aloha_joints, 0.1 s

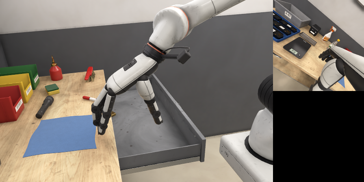R joints 15 -18 133 9 35 -36, 498 -59 333, 0 0 -100, 100 0 0, 136, tips 21 -15 175, 30 148 177, 6 149 178, -18 150 173, -40 147 146. Torso joints 540. Camera 560 478 669, -15 -90 -40, -98 18 -6
[0.258, -0.318, 2.324, 0.152, 0.611, -0.632, 1.00, 0.021, -0.015, 0.175, 0.030, 0.148, 0.177, 0.006, 0.149, 0.178, -0.018, 0.150, 0.173, -0.040, 0.147, 0.146, 0.540]

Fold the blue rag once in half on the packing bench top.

[0.256, -0.317, 2.324, 0.151, 0.609, -0.630, 1.00, 0.021, -0.015, 0.175, 0.030, 0.148, 0.177, 0.006, 0.148, 0.178, -0.018, 0.150, 0.173, -0.040, 0.147, 0.146, 0.540]
